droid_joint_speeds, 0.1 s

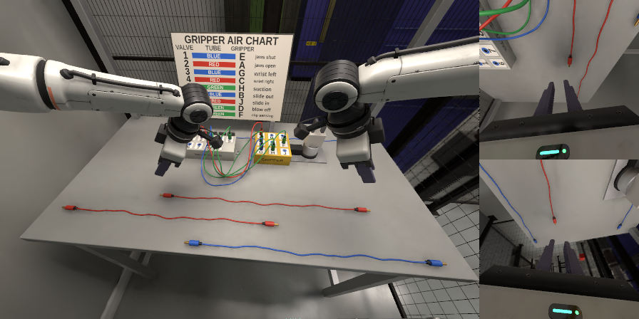R joints 118 38 -120 112 95 -108 0, 401 -321 1034, -5 -61 -79, 92 -34 20, 25. L joints 106 20 -116 93 88 -99 -19, 488 220 970, 8 56 -83, -100 0 -10, 25. Torso joints 390. Camera 150 -2 1359, 68 -2 -73, -3 -100 0

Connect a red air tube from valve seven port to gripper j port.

[-0.21, -0.07, -0.31, 0.17, -0.31, -0.05, -0.31, 0.81, -0.02, -0.43, -0.39, -0.01, 0.06, -0.11, 0.10, 0.81, -0.010]
